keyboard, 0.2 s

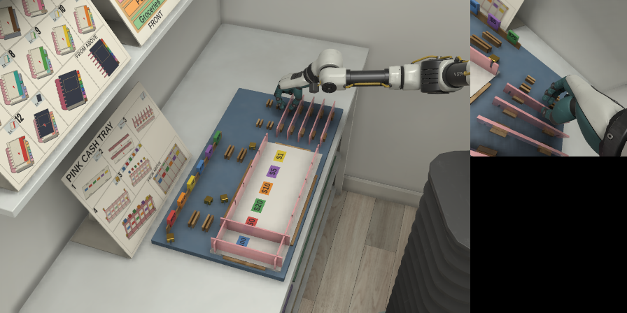R 144 1183 1447, -9 99 4, -93 -10 34, 12, tips 15 33 124, 24 60 125, 6 60 125, -10 41 66, -22 39 59. Base. Camera 1261, -2 70 71, 100 2 0

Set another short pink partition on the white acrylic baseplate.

> f6 s1 x1
